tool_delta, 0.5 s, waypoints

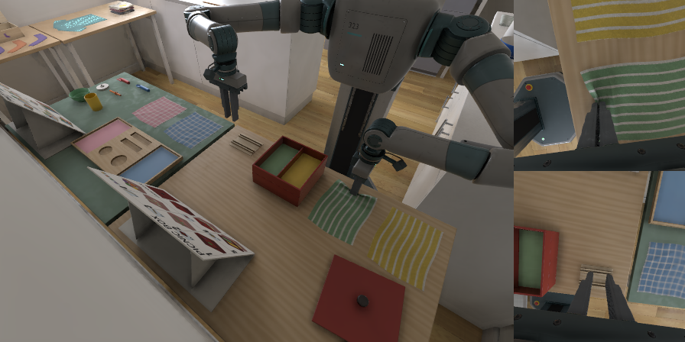R -106 532 748, -1 100 0, -79 -1 61, 25. L 330 708 530, 0 100 0, -61 0 -79, 3. Base. Camera 722, -2 75 67, 100 3 0

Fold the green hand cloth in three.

R500500500 L501500503499500500500 B500500500
